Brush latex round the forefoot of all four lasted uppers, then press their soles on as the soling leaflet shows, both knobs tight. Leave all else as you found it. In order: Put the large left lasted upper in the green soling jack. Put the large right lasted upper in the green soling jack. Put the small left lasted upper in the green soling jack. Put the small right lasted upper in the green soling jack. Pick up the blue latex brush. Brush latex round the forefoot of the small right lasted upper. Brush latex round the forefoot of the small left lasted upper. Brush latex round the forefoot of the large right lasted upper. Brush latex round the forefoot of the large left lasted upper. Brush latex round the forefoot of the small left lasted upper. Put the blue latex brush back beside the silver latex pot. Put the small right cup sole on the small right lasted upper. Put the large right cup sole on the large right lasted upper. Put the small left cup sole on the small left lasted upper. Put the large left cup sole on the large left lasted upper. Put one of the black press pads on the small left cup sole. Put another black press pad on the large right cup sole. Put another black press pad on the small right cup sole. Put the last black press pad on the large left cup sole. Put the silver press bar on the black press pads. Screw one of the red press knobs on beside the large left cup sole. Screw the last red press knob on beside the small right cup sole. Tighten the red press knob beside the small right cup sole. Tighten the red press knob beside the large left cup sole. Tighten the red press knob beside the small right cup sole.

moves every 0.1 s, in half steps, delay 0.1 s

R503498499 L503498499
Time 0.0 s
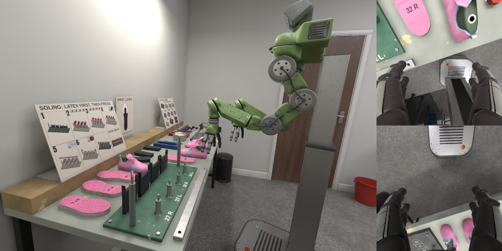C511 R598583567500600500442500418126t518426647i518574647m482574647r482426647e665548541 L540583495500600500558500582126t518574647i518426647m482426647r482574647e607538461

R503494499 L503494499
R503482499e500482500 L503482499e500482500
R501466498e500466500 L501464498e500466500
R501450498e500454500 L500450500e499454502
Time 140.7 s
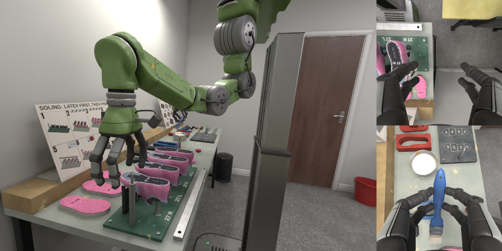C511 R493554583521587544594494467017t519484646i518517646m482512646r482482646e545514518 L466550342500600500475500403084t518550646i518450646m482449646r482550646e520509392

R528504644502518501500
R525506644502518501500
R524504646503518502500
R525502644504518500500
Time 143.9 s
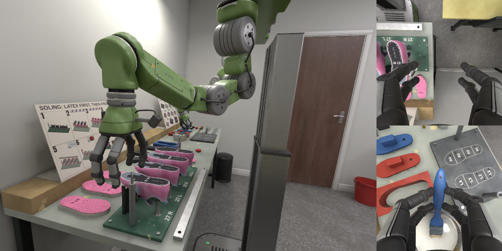C511 R503580641532586539582495443017t519484646i518517646m482512646r482482646e528505557 L466550342500600500475500403084t518550646i518450646m482449646r482550646e521509392

R503444499
R504456497
R502470497
R501478498
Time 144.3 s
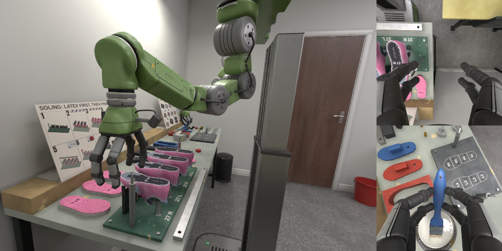C511 R503571641531586539582496444017t519484646i518517646m482512646r482482646e529505555 L466550342500600500475500403084t518550646i518450646m482449646r482550646e520509392

R500482500
R503480499
R503472499
R503464495
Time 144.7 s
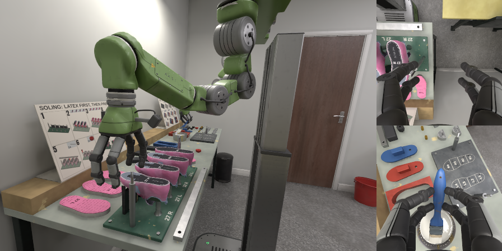C511 R503567641532587539582495444017t519484646i518517646m482512646r482482646e529504555 L466550342500600500475500403084t518550646i518450646m482449646r482550646e520509392

R498446483500498500500
R495436460500496500500
R488452418500490500500
R482476380498484499500
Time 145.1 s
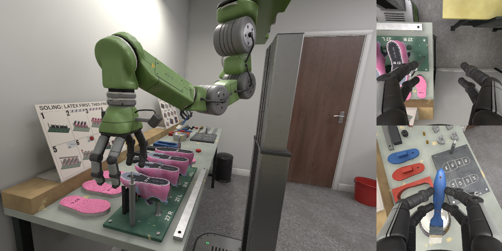C511 R501557633529586541585496447017t519484646i518517646m482512646r482482646e532505548 L466550342500600500475500403084t518550646i518450646m482449646r482550646e520509392

R480492359497480498500
R480492356497480498500
R478496355497480498500
R479496358497480498500
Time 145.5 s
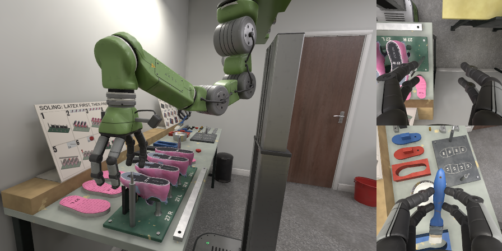C511 R497555604524587544591495460017t519484646i518517646m482512646r482482646e540513528 L466550342500600500475500403084t518550646i518450646m482449646r482550646e520509392

R475496360497482498500
R469496362496482500500
R456496366496480500500
R442496369497480498500
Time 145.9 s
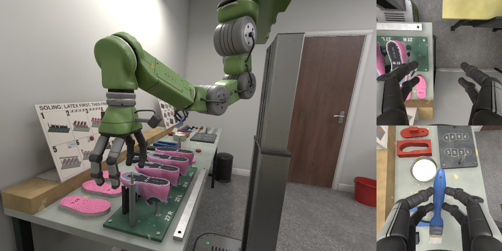C511 R490553576517587546596495473017t519484646i518517646m482512646r482482646e547514515 L466550342500600500475500403084t518550646i518450646m482449646r482550646e520509392

R439496370497480498500
R449496369497482498500
R475496365496482500500
R500496360497482501500
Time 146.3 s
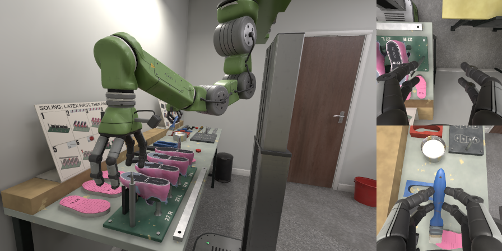C511 R479552549512587548599494487017t519484646i518517646m482512646r482482646e547511509 L466550342500600500475500403084t518550646i518450646m482449646r482550646e520509392

R520496360497482501500i501461476m501463478r501536480
R527496362497482498500
R512496360497480498500
R489496359497480498500
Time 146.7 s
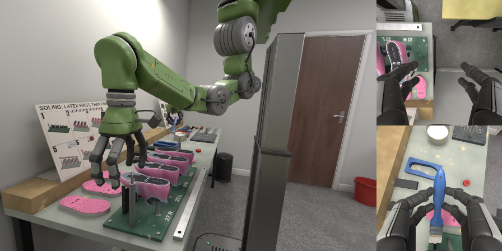C511 R482551521505587549600494500017t519484646i518517646m482512646r482482646e554508504 L466550342500600500475500403084t518550646i518450646m482449646r482550646e520509392

R479496358497480498500
R478498362497482498500
R494510382497484498500
R510524412497488498500
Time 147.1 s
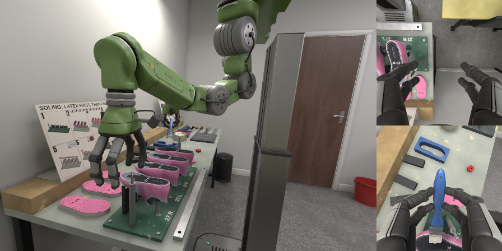C511 R478551494500587549599493514017t519484646i518517646m482512646r482482646e548504497 L466550342500600500475500403084t518550646i518450646m482449646r482550646e520509392

R517536450
R510538483
R496526500497500501500
R484510505
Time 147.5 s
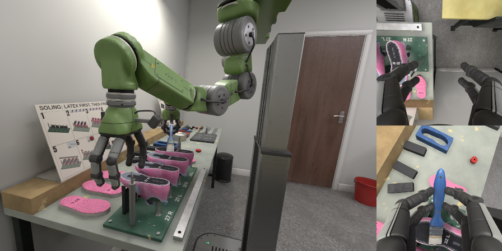C511 R480558487499588547598492516017t519484646i518517646m482512646r482482645e547506496 L466550342500600500475500403084t518550646i518450646m482449646r482550646e520509392

R477502503
R479502504
R480500503
R482500504
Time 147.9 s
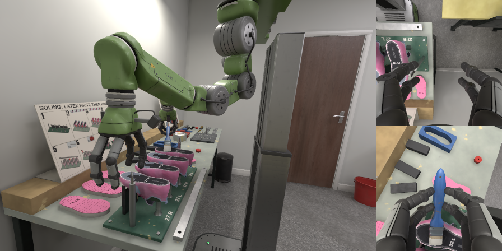C511 R475558488499588547598492516017t519484646i518517646m482512646r482482645e544506495 L466550342500600500475500403084t518550646i518450646m482449646r482550646e520509392

R483498506i501461476m501463477r501535481
R482498508
R480500507
R480500507
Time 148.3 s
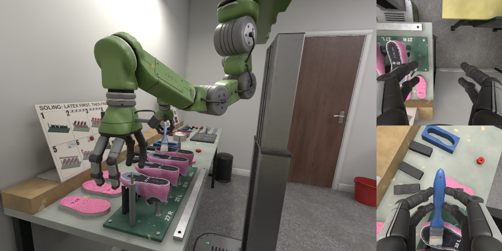C511 R470558489499588547598492516017t519484646i518517646m482512646r482482645e540506494 L466550342500600500475500403084t518550646i518450646m482449646r482550646e520509392

R482500508
R483498511
R487500516
R490500517
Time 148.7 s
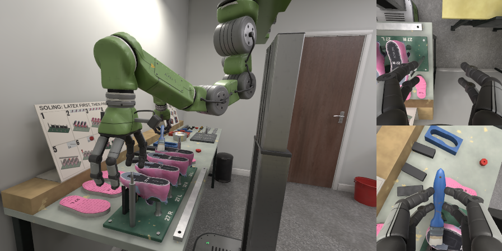C511 R466558491499588547598492516017t519484646i518517646m482512646r482482645e537506493 L466550342500600500475500403084t518550646i518450646m482449646r482550646e520509392

R494500519
R497500521
R502500522
R507500520
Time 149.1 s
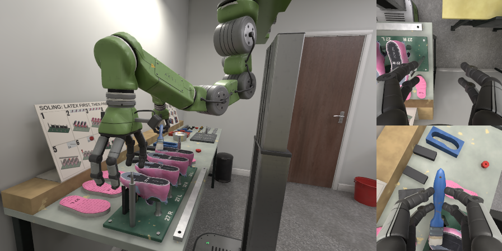C511 R465558494499589547598493516017t519484646i518517646m482512646r482482645e537507495 L466550342500600500475500403084t518550646i518450646m482449646r482550646e520509392

R511498517
R515500518
R517500514
R518500512
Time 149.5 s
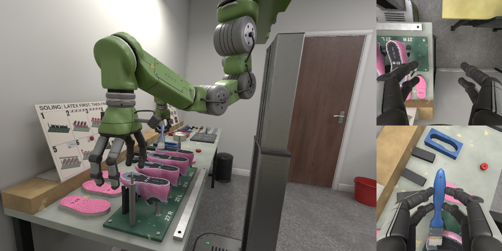C511 R467558497499589546598493516017t519484646i518517646m482512646r482482645e540508496 L466550342500600500475500403084t518550646i518450646m482449646r482550646e520508392

R522500510
R525500509
R525500505
R527500501
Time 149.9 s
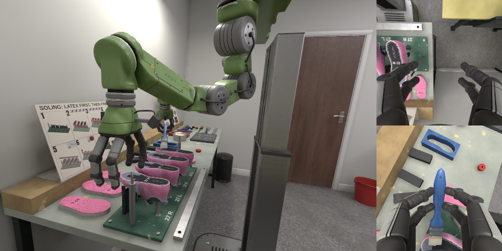C511 R471558499498588547598493516017t519484646i518517646m482512646r482482645e544508498 L466550342500600500475500403084t518550646i518450646m482449646r482550646e520508392

R530500499
R530500499
R530500496
R528500495
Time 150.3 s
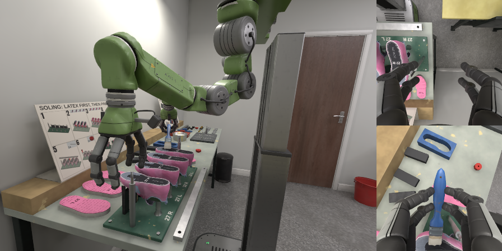C511 R477558498498588547598493516017t519484646i518517646m482512646r482482645e549508499 L466550342500600500475500403084t518550646i518450646m482449646r482550646e520508392

R527500492
R526498494
R518490496
R510482499
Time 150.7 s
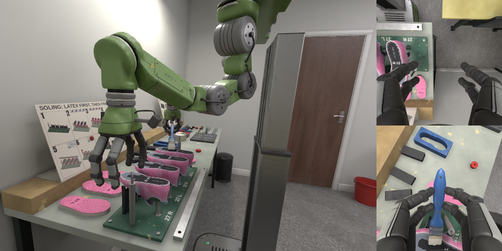C511 R482557497498588547598493516017t519484646i518517646m482512646r482482645e552507500 L466550342500600500475500403084t518550646i518450646m482449646r482550646e520509392

R504484500t499528484i501461476m501463476r501535481
Ri501461476m501463476r501535481
Ri501461476m501463476r501535481
Ri501461476m501463476r501535481
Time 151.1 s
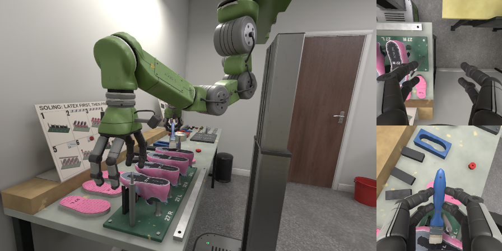C511 R482555496499588547598493516017t518484646i518517646m482512646r482482645e552506500 L466550342500600500475500403084t518550646i518450646m482449646r482550646e520509392

Ri501461476m501462476r501535481
hold
hold
R505500503
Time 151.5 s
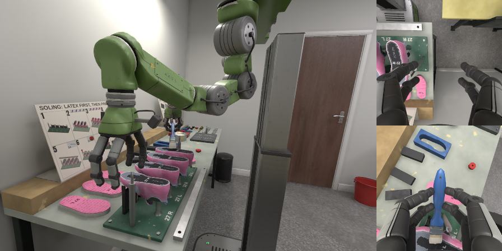C511 R482555496499588547598493516017t518484646i518517646m482512646r482482645e552506500 L466550342500600500475500403084t518550646i518450646m482449646r482550646e520509392

hold
hold
hold
R495480504
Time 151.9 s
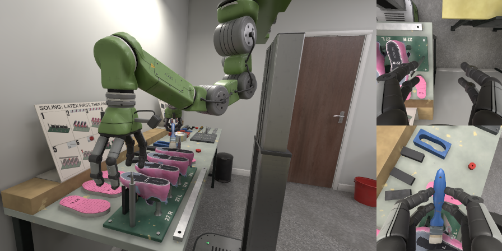C511 R482556497499588547598493516017t518484646i518517646m482512646r482482645e552506500 L466550342500600500475500403084t518550646i518450646m482449646r482550646e520509392

R490464506e487494495
R491468504e489498496
hold
hold
